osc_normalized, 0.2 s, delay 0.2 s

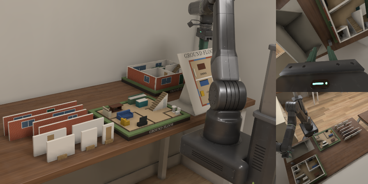R 488 -362 1029, -1 1 -100, 91 -42 -1, 36. Base. Camera -667 1121 1460, 70 -63 -35, -65 -76 6

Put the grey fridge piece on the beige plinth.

[0.045, -0.107, -0.267, -0.003, 0.007, 0.096, 0.34, 0.000, 0.000, 0.000]
